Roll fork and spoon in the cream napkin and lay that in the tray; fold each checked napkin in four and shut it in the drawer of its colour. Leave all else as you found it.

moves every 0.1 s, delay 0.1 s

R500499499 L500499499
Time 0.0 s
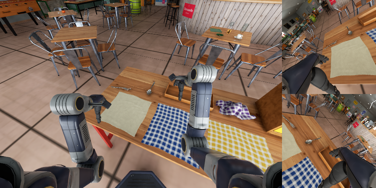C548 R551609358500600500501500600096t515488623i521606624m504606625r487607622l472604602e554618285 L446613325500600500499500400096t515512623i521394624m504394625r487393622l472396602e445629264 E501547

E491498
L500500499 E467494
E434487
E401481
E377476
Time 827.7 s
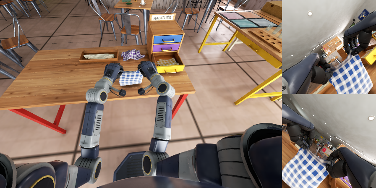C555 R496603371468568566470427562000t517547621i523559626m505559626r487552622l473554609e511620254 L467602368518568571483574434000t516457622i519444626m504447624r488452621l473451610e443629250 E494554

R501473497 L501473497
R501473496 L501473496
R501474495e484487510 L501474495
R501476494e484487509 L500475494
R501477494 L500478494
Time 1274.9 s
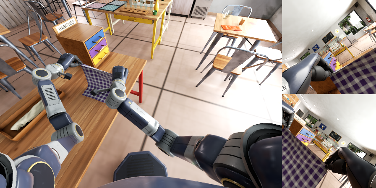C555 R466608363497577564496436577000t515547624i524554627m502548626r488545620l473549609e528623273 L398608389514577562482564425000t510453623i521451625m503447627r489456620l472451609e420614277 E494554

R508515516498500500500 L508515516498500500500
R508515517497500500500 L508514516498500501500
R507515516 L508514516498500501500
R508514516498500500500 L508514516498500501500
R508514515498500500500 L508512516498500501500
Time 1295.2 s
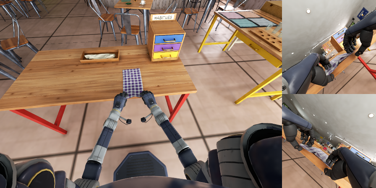C555 R499661360467566567471425559014t515534625i521567625m504560626r487558622l472560609e556629243 L468661357517566573485575436022t516465625i521428625m504428625r487442622l473440609e444629229 E494554

Rt500501500i500498500m500498500r500499500l500498500 L500498499t499495500i500499500r500506500l500505500
R500499498501500501500t500504500i500495500m500494500r500496500l500495500 L500498499501500500500t499495500r500506500l500506500
Rt499502501m500495500r500496501 Lt500495500r500506499l500506500
R500499499t500504500i500495500m500494500r500496500l500495500 L500500499t500494500r500505499l500506500
Rt500505500i500495500m501493499r500495500l500495500 Li500499500
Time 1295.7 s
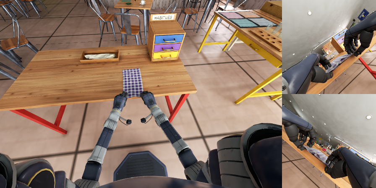C555 R499661360466564569472423558004t515540625i521562625m503555626r487554622l472555609e556629243 L469661356517564575485577437015t515458625i521427625m504428625r487450622l472448610e445629228 E494554

Rt500505500i500495500r500495500l500495500 Lt500496499
Rt500505500i500495500m500497499r500495500 Lt501492496i499506499m500505499r501483499l499486500
Rt500506499i500494500 Lt502481492i499512498m500507499r501484499l500481500
Ri500494500 Lt503474488i499516497m500509498
Ri500493499 Lt502481492i500510498m500505499
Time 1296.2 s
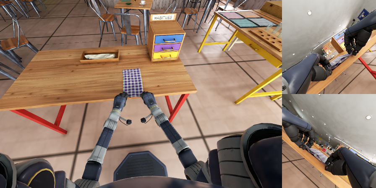C555 R499660360466564569472423557000t515542625i521556626m503554627r487548622l472549609e556629243 L469661356517565574485576437000t516447622i521433624m504432624r487437621l472437610e445629228 E494554

Rt500502499i500491498m501497498 Lt501488494i500506498m500503499
Rt501507497i499493497m501495497 Lt501488495i500509498m501505499r500502500l500502500
Rt501511496i499493497m501494497r500498499 Lt500495498i500505499m501503499
hold
Rm500495498
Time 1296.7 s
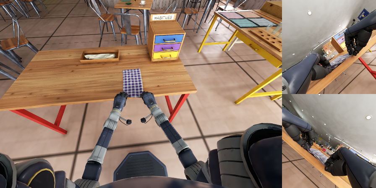C555 R499660360466564569472423557000t515541625i522554626m504553626r487548622l472549609e556629243 L469661356517565574485576437000t516445622i521432625m504432625r487436621l472435610e445629229 E494554

R500501499 L500498499
R500498499 L500496499
R500495498 L500493499
R501492498i499493498r501499500 L500491498
R500491498t501512496i499492497m501495498 L500492498
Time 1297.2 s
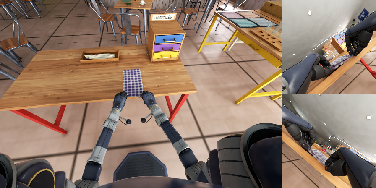C555 R499659360466564569472423558000t515541625i522554626m503552626r487546621l472549609e557629242 L468658356517565574485576437000t516445622i521432625m504432625r488436621l472435610e445629227 E494554

R500492498t501513496 L500492498
R500494499t501515495i499491497 L501494499
R500497499t501516495
Rt501516494i499489496m500494497 L500499499
Rt502518494
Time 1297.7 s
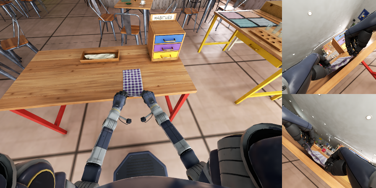C555 R499656360466564569472423558000t515542625i522554626m504552626r488546621l472549609e558629242 L469656356517565574485576437000t516445622i521432625m504432625r488436621l472435610e445629227 E494554

Rt502519493i499488496m500493497r500499499
Rt502520492i498488495
Rt502521492
R500499499t502522491i498487495m501493496
R500495498t503523491i499486495m501492496 L500495498
R500491496t503524490i499485494 L500490497
R501487494500500499500t503525489i499485494 L501487495
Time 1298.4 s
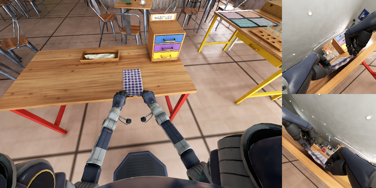C555 R499655359466564569472423558000t514542625i521554626m503552626r488545620l472549609e559629241 L469654355517565574485576437000t516445622i521432625m504432625r488436621l472435610e445629226 E494554

R501484493t503526488i499484493 L501485494
R500483492499500500500t504527488m502491495 L501483494499500500500
R500482493t504528487i499483493r500499500 L500481494
R500481494t504529486 L500481494
R500482495t504530486i500482492m501490495 L500482495499500500500
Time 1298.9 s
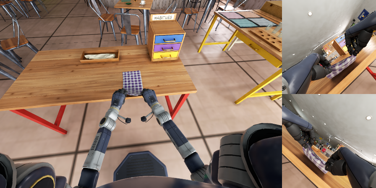C555 R499645356466565568472424559000t514543625i517554626m504552626r488544620l472549609e561628238 L469646352517565574485576437000t516445622i521432625m504432625r487436621l472435610e443628222 E494554

R500483496i502481492 L500483497
R500486497499500499500 L500485498
R500488498 L500487498
R501488498e502500501 L501488498e505500499
R501486498i494484493 L501485498e510506499
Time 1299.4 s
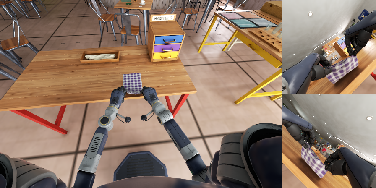C555 R500639355467566567471425559000t516544625i526552626m505552626r488544620l472549609e562628237 L469639352518565574485576437000t516445622i521432625m504432625r487436621l472435610e441628222 E494554

R500481497 L500481498t500493497i500506499m500504499
R500472498 L499470498499500500500t500494497m500503499
R500470498i492486494 L499470497499500500500
R500469498499500500500 L500470497m500503499
R500469498i493485493 L499470498
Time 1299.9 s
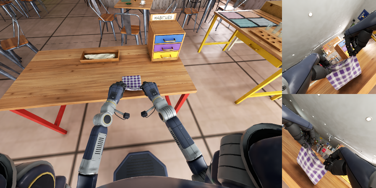C555 R500624354467567567471425560000t515545625i524553626m505552626r488544620l472549609e561628239 L469624351517566573484575435000t516446622i521432625m504432625r487437621l472435610e445628223 E494554

R500470498i496483492 L500470499499500500500
R500472498 L501471498
R500473498i494484493 L501472498
R500472498 L500472498
R501471498 L500472498
